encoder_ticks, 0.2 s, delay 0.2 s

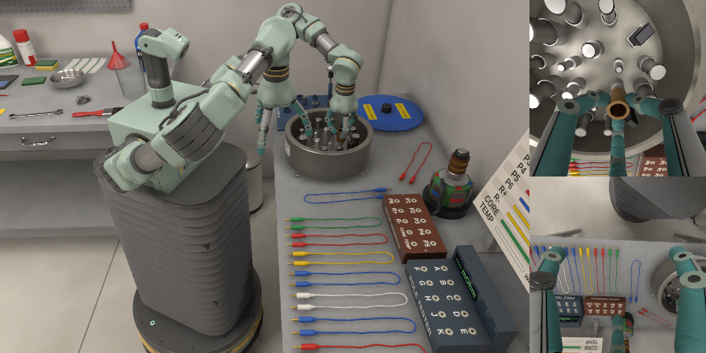R joints 126 12 -79 88 -105 137 123, 383 -8 1163, 0 0 -100, 0 100 0, 142, tips 0 -82 147, 71 41 147, -71 41 147. L joints -34 129 31 105 -87 87 67, 446 368 964, 1 0 -100, 51 86 1, 24, tips 0 20 145, 17 -10 145, -17 -10 145. Torso joints 255. Base. Camera 754 -776 1707, -37 69 -63, 89 45 -2
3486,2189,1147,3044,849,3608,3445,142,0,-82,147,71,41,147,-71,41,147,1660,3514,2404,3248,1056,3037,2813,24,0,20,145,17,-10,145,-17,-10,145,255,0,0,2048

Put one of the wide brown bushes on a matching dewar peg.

3486,2189,1147,3045,849,3608,3445,142,0,-82,147,71,41,147,-71,41,147,1642,3509,2402,3258,1049,3013,2832,9,0,3,136,-3,3,133,2,2,134,255,0,0,2048
